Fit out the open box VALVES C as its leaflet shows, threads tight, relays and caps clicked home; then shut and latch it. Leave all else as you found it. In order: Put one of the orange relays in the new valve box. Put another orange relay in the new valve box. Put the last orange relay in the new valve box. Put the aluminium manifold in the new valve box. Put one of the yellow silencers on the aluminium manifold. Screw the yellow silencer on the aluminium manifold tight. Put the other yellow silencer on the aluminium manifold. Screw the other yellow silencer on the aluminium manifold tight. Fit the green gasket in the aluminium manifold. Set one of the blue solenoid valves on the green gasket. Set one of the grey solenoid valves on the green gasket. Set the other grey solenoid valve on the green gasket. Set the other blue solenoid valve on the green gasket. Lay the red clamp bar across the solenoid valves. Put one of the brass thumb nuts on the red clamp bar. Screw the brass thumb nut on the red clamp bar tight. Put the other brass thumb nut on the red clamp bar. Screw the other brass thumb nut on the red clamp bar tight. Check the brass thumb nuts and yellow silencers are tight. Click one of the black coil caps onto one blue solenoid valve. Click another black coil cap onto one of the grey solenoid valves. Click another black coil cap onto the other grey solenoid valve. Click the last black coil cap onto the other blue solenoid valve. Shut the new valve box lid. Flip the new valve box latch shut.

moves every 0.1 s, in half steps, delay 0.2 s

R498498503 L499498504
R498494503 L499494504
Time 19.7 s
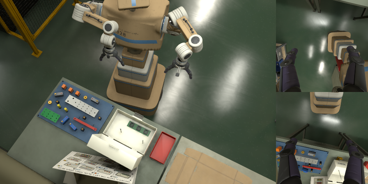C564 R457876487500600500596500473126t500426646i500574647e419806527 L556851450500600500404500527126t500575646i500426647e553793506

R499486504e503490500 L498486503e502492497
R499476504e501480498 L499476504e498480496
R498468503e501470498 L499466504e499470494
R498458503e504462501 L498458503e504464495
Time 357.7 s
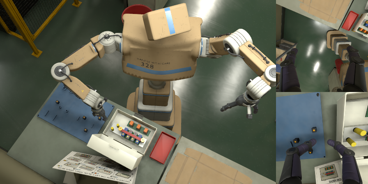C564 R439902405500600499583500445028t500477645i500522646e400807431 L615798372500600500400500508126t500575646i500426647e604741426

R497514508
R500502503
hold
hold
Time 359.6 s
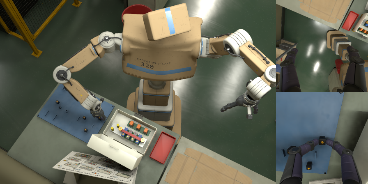C564 R435921410500600500590500457017t500483646i500517646e400817434 L615798372500600500400500508126t500575646i500426647e604741426

Rt500521490i500470484
Rt500526486i500464478
Rt500524487i500466480
Rt500523488i500467481
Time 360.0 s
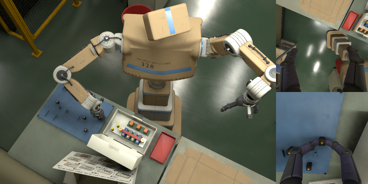C564 R435921410500600500590500457012t500486645i500514645e400817434 L615798372500600500400500508126t500575646i500426647e604741426

hold
R502492501t500522489
R504466498500496500500
R510436493500492500500e499462492
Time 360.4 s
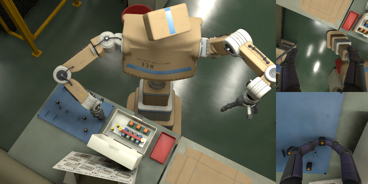C564 R435921410500600500590500457012t500486644i500514645e400817434 L615798372500600500400500508126t500575646i500426647e604741426

R528408483500482500500
R543396473500472500500
R561400459502458501500
R575420447502446501500
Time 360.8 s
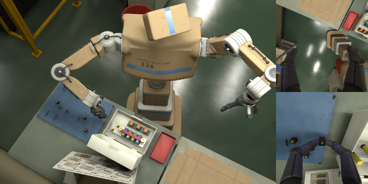C564 R439906407501600499594499467012t500486644i500514645e399810433 L615798372500600500400500508126t500575646i500426647e604741426

R590452437502436501500
R600476430500430500500e600476417
R604490428500426500500
R601496429500426500500
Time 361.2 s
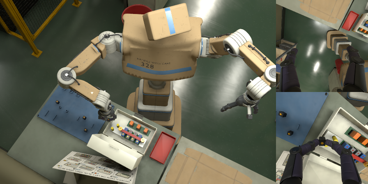C564 R456892395500600500600500509012t500486644i500514645e411801420 L615798372500600500400500508126t500575646i500426647e604741426

R600498430498428499500
R601498429498428499500
R598498433498430499500
R587500441498438499500
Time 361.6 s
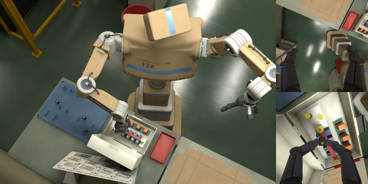C564 R479892378500600501580499561012t500486644i500514645e435799405 L615798372500600500400500508126t500575646i500426647e604741426

R560508457496456499500
R534516475496474499500
R509512492
R498504499498498499500
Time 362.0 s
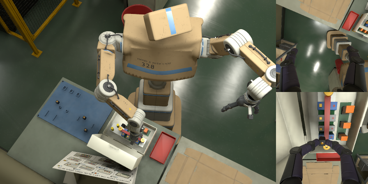C564 R496894367500600501549499587012t500486644i500514645e459800401 L616798372500600500400500508126t500575646i500426647e604741426

hold
hold
hold
hold
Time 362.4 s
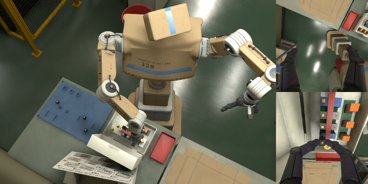C564 R496895366500600501547500588012t500486644i500514645e462801401 L615798372500600500400500508126t500575646i500426647e604741426

R495498506
R492498507
hold
hold
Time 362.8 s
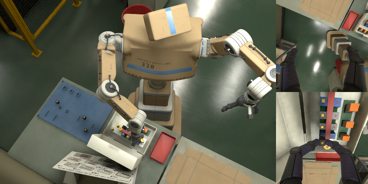C564 R496895366500600500547500588012t500486644i500514645e462801401 L616798372500600500400500508126t500575646i500426647e604741426

hold
hold
R495500506491500498500
R496504509482500494500
R496506512478500493500
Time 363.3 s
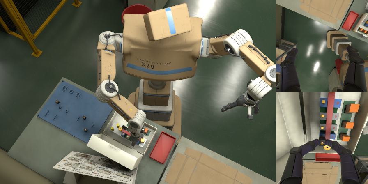C564 R496895366500600499547500588012t500486644i500514645e461801401 L616798372500600500400500508126t500575646i500426647e604741426

R496506512478500493500
R497504510479500492500e464502505
R497506510479500492500e466504505
R496506509479500494500
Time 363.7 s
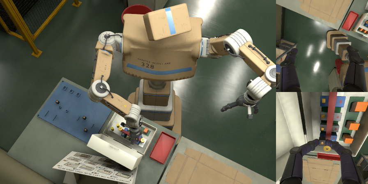C564 R495897367505598483547513587012t500486644i500514645e451801401 L615798372500600500400500508126t500575646i500426647e604741426

R496506509478502493500
R496506512476502492500i500468482
R496506512476500492500
R501502506485500494500
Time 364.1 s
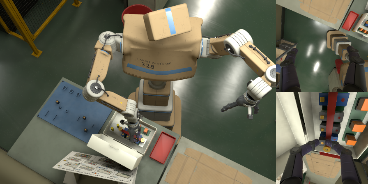C564 R495898368510594467549524584012t500486644i500514645e444803403 L616798372500600500400500508126t500575646i500426647e604741426

R504500501
R504500498
R502498497504500501500
R500498493515500506500
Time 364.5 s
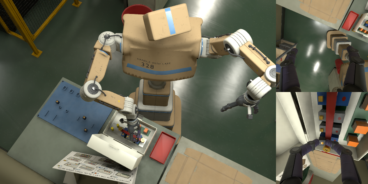C564 R495899369513590459550530581012t500486644i500514645e441805403 L615798372500600500400500508126t500575646i500426647e604741426

R500498490526500509500
R500496490533500510500
R500496490536500509500
R500496490537500511500
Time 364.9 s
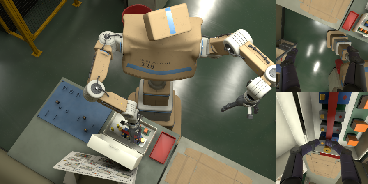C564 R495900367508596472549521585011t500486644i500514645e445804402 L615798372500600500400500508126t500575646i500426647e604741426

R500496493534500511500
R500498497522500507500
R499502502508500503500
R496504505503500502500
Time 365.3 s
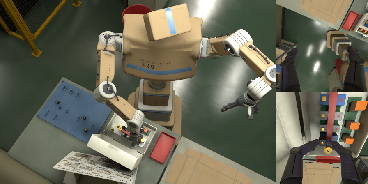C564 R496900366501600498548501588011t500486644i500514645e458804401 L616798372500600500400500508126t500575646i500426647e604741426

R496504505
hold
hold
R498498503
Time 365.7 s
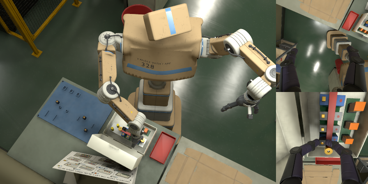C564 R496901366500600501548499588011t500486644i500514645e462805401 L616798372500600500400500508126t500575646i500426647e604741427

R498494503
hold
R498494503
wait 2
R498496503t500511495i500483493
Rt500500499i500499500
Rt500498500i500502500
R496492505t500496500i500504500
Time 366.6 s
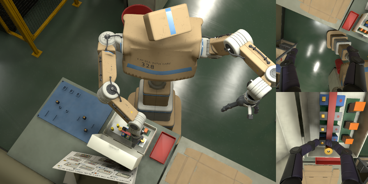C564 R496900366500600501548499588012t500486645i500515646e462805401 L616798372500600500400500508126t500575646i500426647e604741427

R491474508
R478456516
R445460533500498500500t500498500i500502500
R413478552500496500500t500497501i500502501e400474513
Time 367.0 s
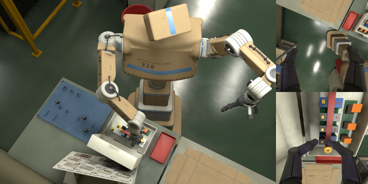C564 R495897367500600500548500588020t500482645i500518646e461803401 L616798372500600500400500508126t500575646i500426647e604741427

R399490561500494500500t500497501i500502501e393478522
R393496565503494500500e393482532
R396500565503494500500i500501500
R400500563i500501500
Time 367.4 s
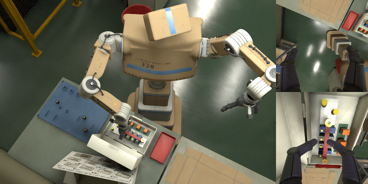C564 R476893377500600499545501589025t500479646i500521647e440797404 L615798372500600500400500508126t500575646i500426647e604741426

R399498561502496501500t500499500
R394500561502494501500
R392510547
R391522528500496500500
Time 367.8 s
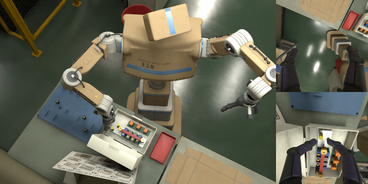C564 R454893391500600500542500591027t500478646i500521647e418795415 L615798372500600500400500508126t500575646i500426647e605741427

R394532505500496500500
R394542488502496501500
R406544482
R419542481499498502500
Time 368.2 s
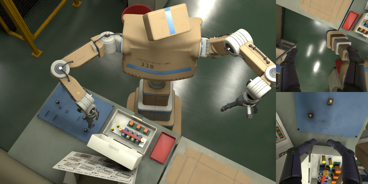C564 R429899394501600500539500592027t500478646i500521647e402798429 L615798372500600500400500508126t500575646i500426647e605741427

R445536486e500532503
R472528494e501532498
R490516500e502520497
hold
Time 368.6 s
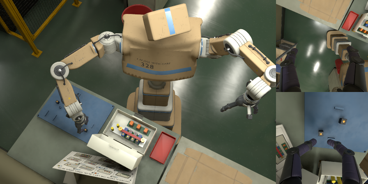C564 R414908391501600501538499593027t500478646i500521647e400805432 L615798372500600500400500508126t500575646i500426647e605741426

R504496501499498502500
hold
hold
hold
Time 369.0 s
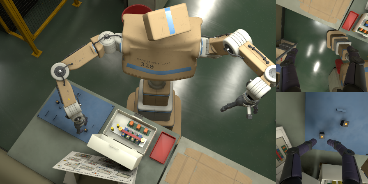C564 R413910390500600500537500593027t500478646i500521647e400807432 L615798372500600500400500508126t500575646i500426647e604741426

hold
R503496502
R504496501
R504496501
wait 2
R502514501
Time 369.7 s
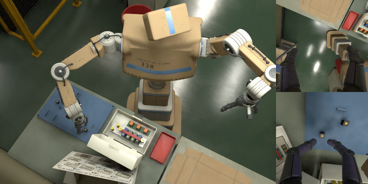C564 R414910390500600500537500593027t500478646i500521647e400807432 L615798372500600500400500508126t500575646i500426647e604741426

R502530501
R503536502
R502532504t500504500i500495500
R500528503
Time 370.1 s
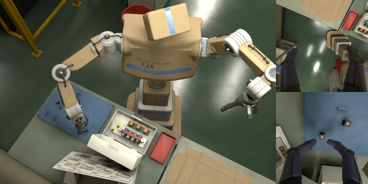C564 R414913390500600500537500593027t500478646i500521647e401809431 L615798372500600500400500508126t500575646i500426647e604741426

R502522501t500504500i500495500
R500512503t500504501i500495500
Rt500504500i500496500
Rt500502500i500499500
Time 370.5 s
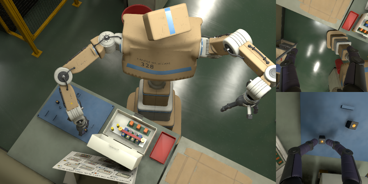C564 R414921390500600500537500593019t500481646i500517647e403813429 L615798372500600500400500508126t500575646i500426647e604741426

Rt500507497i500488495
Rt500514493i500477489
Rt500516492i500474487
Rt500516493
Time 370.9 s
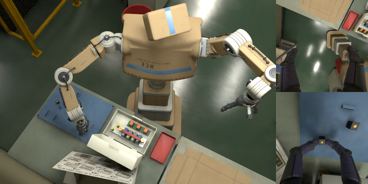C564 R414921390500600500537500593015t500484646i500515647e403814429 L615798372500600500400500508126t500575646i500426647e604741426

R503496502t500516493i500475488
R503492502t500517492i500473486
R508472503
R518448506
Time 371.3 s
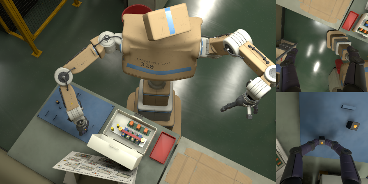C564 R414921390500600500537500593012t500485645i500514646e403814429 L615798372500600500400500508126t500575646i500426647e604741426

R545432514
R572424521501502498500t500517493i500474487
R588422523501504498500
R592426521e520462477
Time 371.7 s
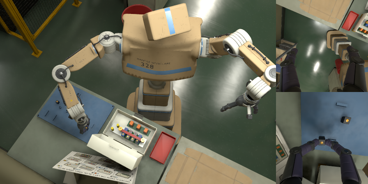C564 R418912391500600499537501593012t500485645i500513646e400809431 L615798372500600500400500508126t500575646i500426647e604741426

R594438511502504501500
R600446497503504500500
R602464477503504500500t500516493i500476488
R605480461503506500500
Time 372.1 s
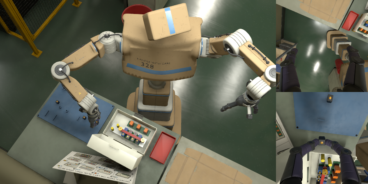C564 R438897395500600499539501592012t500485645i500514646e403801427 L615798372500600500400500508126t500575646i500426647e604741426

R603492450501506498500
R601496446500504500500
R601498446500504500500
R598498446498506499500e605500457
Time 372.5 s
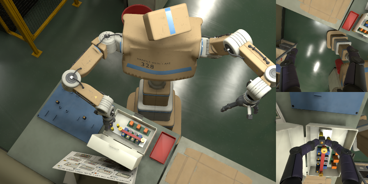C564 R460892387500600500543500590012t500485645i500514646e420799413 L615798372500600500400500508126t500575646i500426647e604741426

R591498449498506499500e605488467
R579500455498504499500e600494477
R553508470
R525516486497502500500
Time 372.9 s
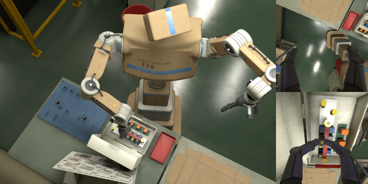C564 R481892375500600501547499588012t500485645i500514646e443799403 L615798372500600500400500508126t500575646i500426647e604741426

R508510496t500515493i500477489
R499502502498500499500
hold
hold
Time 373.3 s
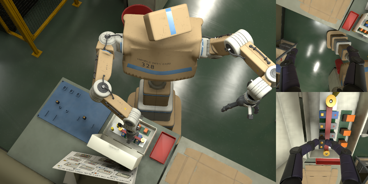C564 R490895370499600501548500588012t500485645i500514646e453801401 L616798372500600500400500508126t500575646i500426647e604741427

hold
hold
R495498504
R494498505
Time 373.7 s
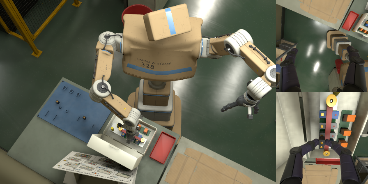C564 R490895370500600500548500588012t500485645i500514646e453801401 L616798372500600500400500508126t500575646i500426647e605741427

hold
hold
hold
R496498505496500499500
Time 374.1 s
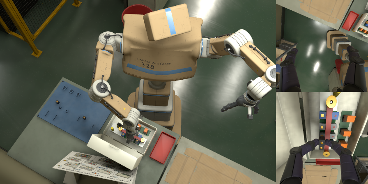C564 R489895370500600500548500588012t500485645i500514646e452801401 L616798372500600500400500508126t500575646i500426647e605741427

R495502506486500495500
R496504509479498492500
R494506511476498492500
R496506512476500489500
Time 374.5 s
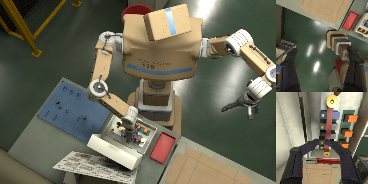C564 R489896370502600493548505588012t500485645i500514646e449801402 L616798372500600500400500508126t500575646i500426647e605741427

R496506512476500489500
R497506510476500489500
R497506510477502490500
R496506512477502490500
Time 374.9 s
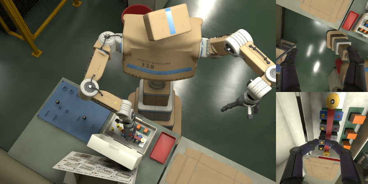C564 R488897372509596475548517586012t500485645i500514646e438803404 L615798372500600500400500508126t500575646i500426647e605741427

R497506510474500491500
R500504507478500493500
R502502504
R503500500
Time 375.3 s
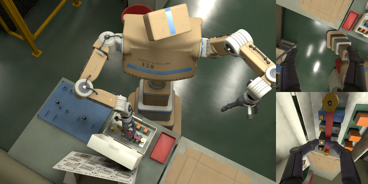C564 R488899373516590458550529581012t500485645i500514646e430807407 L615798372500600500400500508126t500575646i500426647e605741427

R504498498503500500500
R502496494509500502500
R500496490521500506500
R501496488530500510500
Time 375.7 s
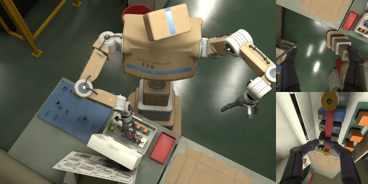C564 R488899372516589458550529581012t500485645i500514646e430809407 L615798372500600500400500508126t500575646i500426647e605741426

R501496488534500511500i500476488
R500496490536500512500
R502496491537500511500
R502498494528500509500
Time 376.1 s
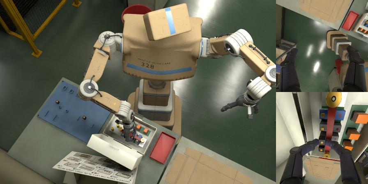C564 R489900370510597480549513586012t500485645i500514646e437806405 L615798372500600500400500508126t500575646i500426647e605741426

R500500500515500506500
R499502502
R498504503502502501500
R498504503
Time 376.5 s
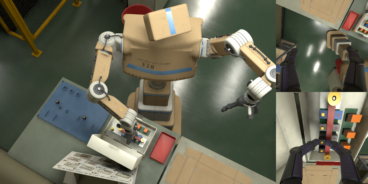C564 R489900370504600497548500588012t500485645i500514646e448805402 L616798372500600500400500508126t500575646i500426647e605741426

R498504503500500500500
Rt500516493i500475488
hold
Rt500517492i500474487
R498500503
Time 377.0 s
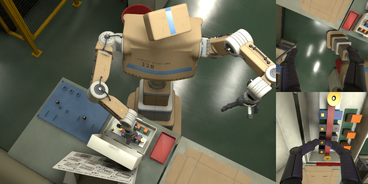C564 R489901370504600498549500587012t500485645i500513646e449806402 L616798372500600500400500508126t500575646i500426647e605741426

R498496503
R498494503
R499494502
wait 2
Rt500509496i500485494
